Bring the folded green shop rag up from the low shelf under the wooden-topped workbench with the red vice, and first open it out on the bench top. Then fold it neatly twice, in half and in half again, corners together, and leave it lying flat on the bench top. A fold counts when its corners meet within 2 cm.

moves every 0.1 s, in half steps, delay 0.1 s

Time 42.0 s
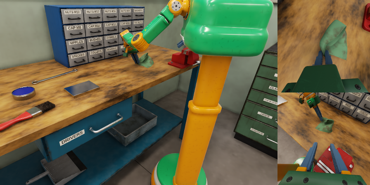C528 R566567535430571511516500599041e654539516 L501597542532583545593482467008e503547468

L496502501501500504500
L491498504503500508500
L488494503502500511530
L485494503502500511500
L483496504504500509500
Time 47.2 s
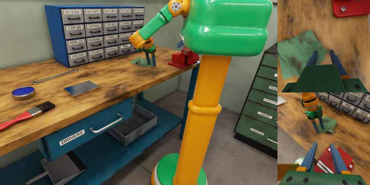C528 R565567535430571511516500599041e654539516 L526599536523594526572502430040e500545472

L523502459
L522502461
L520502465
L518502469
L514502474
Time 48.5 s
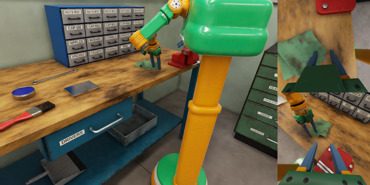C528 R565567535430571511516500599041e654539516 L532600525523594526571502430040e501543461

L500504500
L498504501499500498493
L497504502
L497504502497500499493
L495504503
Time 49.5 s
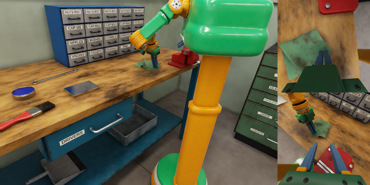C528 R566567535430571511516500599041e654539516 L531600526523594526571502430005e500543462

L493504504
L495504503
L495504503
L495504503
L495504503
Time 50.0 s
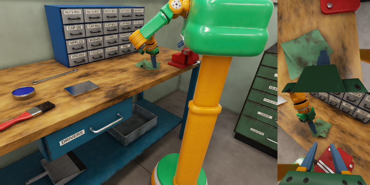C528 R566567535430571511516500599041e654539516 L530600527523594526571502430000e500543463

hold
hold
hold
L500500500501498502500
L500496500503498505540
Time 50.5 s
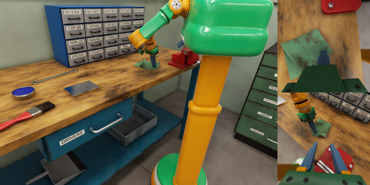C528 R566567535430571511516500599041e654539516 L529599528523594526571502430000e500542463

L503494498504500507540
L507490493505500508540
L513492487504500507521
L516496485
L515502486
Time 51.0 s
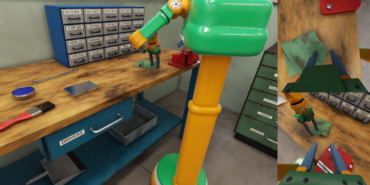C528 R565567535430571511516500599041e654539516 L531598526518594530571509431042e501543461

L512506490
L510506493
L505504497
hold
L501502497
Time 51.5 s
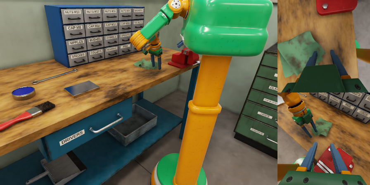C528 R565567535430571511516500599041e654539516 L533599525518594530571508431042e502543460

hold
hold
hold
L502504499
L502508499
L503510498
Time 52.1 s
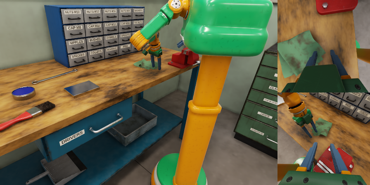C528 R565567535430571511516500599041e654539516 L532600525518594529571508431042e502543460

L502510496
L502508499
L502506499500500500493
L500504500
L495504503501500502491
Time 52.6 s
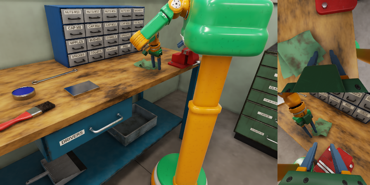C528 R566567535430571511516500599041e654539516 L533600525518594530571508430035e502543460

L495504503
L495504503500500500490
L494504506500500500490
L495504503498500501495
L495504503
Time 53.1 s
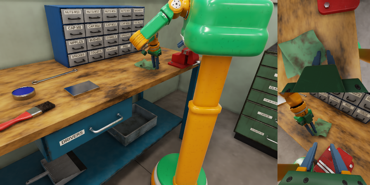C528 R566567535430571511516500599041e654539516 L531600526518594530571509430013e501543460

L495506503500500500495
L495506503
L495504503
L493504504498498501495
L493506504
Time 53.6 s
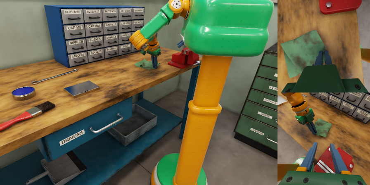C528 R566567534430571511516500599041e654539516 L530600527518594530571509430002e501543462

L493504504500500500500
L493504504
L495504503
L497504502
hold
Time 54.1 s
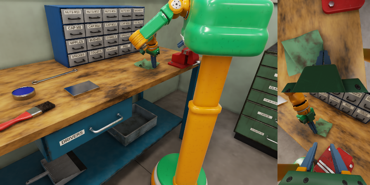C528 R566567535430571511516500599041e654539516 L529600528518594530571509430002e500543462

hold
hold
R491506497 L496500501497496495500
R481512493500498500500 L494492502493494490500
R465518490500496500500 L488478503490490485500
R453524483500494500500 L484466505488486479500
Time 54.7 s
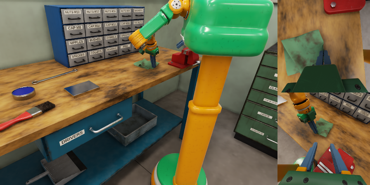C528 R564568534430571511515500599041e653540516 L528599529521594528573504432002e500542463

R448526479500494500500 L481462508487480477500
R448528479500496500500 L478460510488476482500
R452528481500496500500 L472462511488470486500
R455528482500496500500 L468464514489468490500
R456526484500496500500 L467466515488466493500
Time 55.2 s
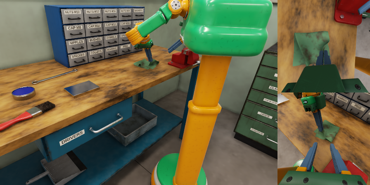C528 R549575530430571507510500599041e640544517 L522589531532592523584484448002e496539467

R456526484500496500500 L467468515489466495500
R458526484500496500500 L467468515491466494500
R462524486 L468470514492468496500
R471518488500498500500 L478478510493476497500
R482510490 L487486506496484498500
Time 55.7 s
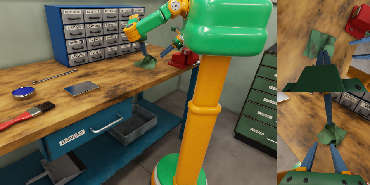C528 R537583526430572504507500600041e629546516 L512580536531592525594474478002e494536471

R494504494 L495492503
L500498500500498500500
hold
hold
R501500497
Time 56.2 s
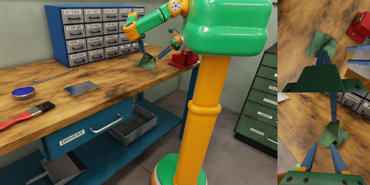C528 R535584525430572504506500600041e627547515 L510578537531592525595472485002e493535472

hold
R496506498502498499500
R489516498504496499500
R477528498507492500500
R465540497509490499500
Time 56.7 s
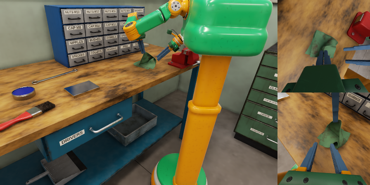C528 R532587525431572504504498600041e625547515 L510578537530592525595473485002e493535472

R463546495509490499500
R472544497506492501500
R483534499
R493522497503500501500 L503498498
R499512498
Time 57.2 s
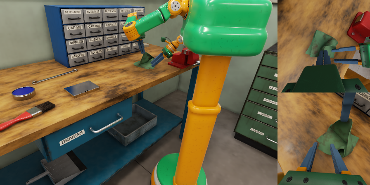C528 R524597525431572503497494600041e616547512 L510578537531592525595473485002e493535472

R502504499
hold
hold
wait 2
R504498495
hold
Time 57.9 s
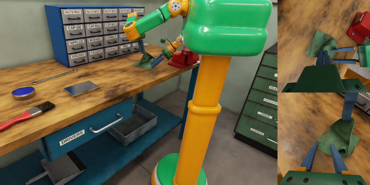C528 R524598525431572503497493600041e615547511 L510578537531592525595472485002e493535472

hold
hold
R502502499
R499508498
R498512497
R501510497
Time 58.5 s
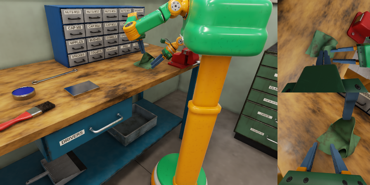C528 R524599525431572503497493600041e615547511 L510578537531592525595473485002e493535472

R502508499
R503506498
R502506499500500500494
R502506503
R502506506499500498487
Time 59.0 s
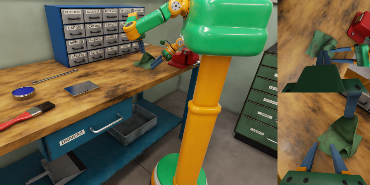C528 R524601525430571503497493600041e614547510 L511578537530592525595473485002e493535472

R503506508
R502506511499500498480
R503506508
R503506505501500497490
R503506505501500497490
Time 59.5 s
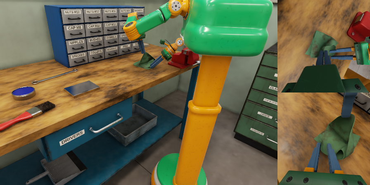C528 R524601527430571503497493600021e613547511 L510578537530592525595473485002e493535472

R503506505499500498496
R503504508
hold
R504506507
R503504508502502499495
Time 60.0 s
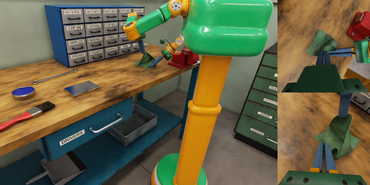C528 R524601528430572502497493600006e612546511 L510578537531592525595473485002e493535472

R503504508
R503506505
R503504505499500498500
hold
hold
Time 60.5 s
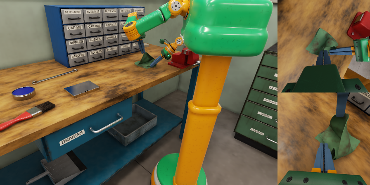C528 R524601530430572503497493600002e612545512 L510578537530592525595473485002e493535472

hold
hold
R504492499500502500500 L494492502499494503500
R507474500497504499500 L483484507501488504500
R510448501494508502500 L471472514500482507500
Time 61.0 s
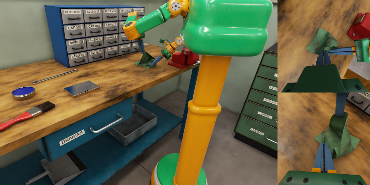C528 R524599531431572504498493600002e612545512 L509577537529592526596474488002e493534472

R513428501492510503500 L462462518502476511500
R516416506492512503500 L459452525503470512500
R517410511495512503500 L461450528504470514500
R517412518498514504500 L465450535504472514500
R515416523498514504500 L471452540506474513500
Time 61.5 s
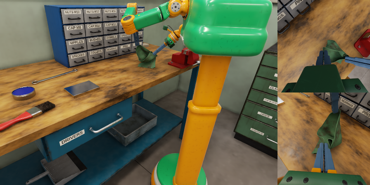C528 R527579533430571507509499600002e619542518 L498566544513594532598483511002e490528476

R514422524499512503500 L478454539508476512500
R514432522499512503500 L483458535507480510500e488422515
R514434522501512504500e501484509 L479458530507480510500e494368509
R517426530501512504500e499472517 L478450536508474512500e508354516
R520424537501514502500 L489444548510474512500e527386537
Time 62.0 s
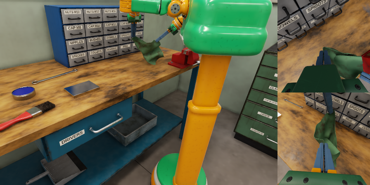C528 R531559540429569515520500598002e621536522 L491554553495593537595493532002e486505480

R524426547501514502500 L504440560513474513500
R524432551501514504500 L509442561513474513500
R522434552502514503500 L514444558513476513500
R520444545501514502500 L514450551512480511500
R514460529501510502500 L511464536510486508500
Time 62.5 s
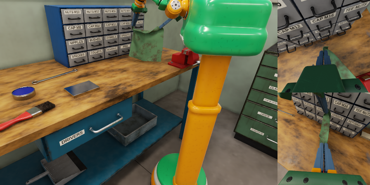C528 R536540554431568524533500595002e621525528 L492539569474587542585499553002e497481493

R508474516501506502500 L508478519506490506500
R504488507 L504490507
hold
R503500498
hold
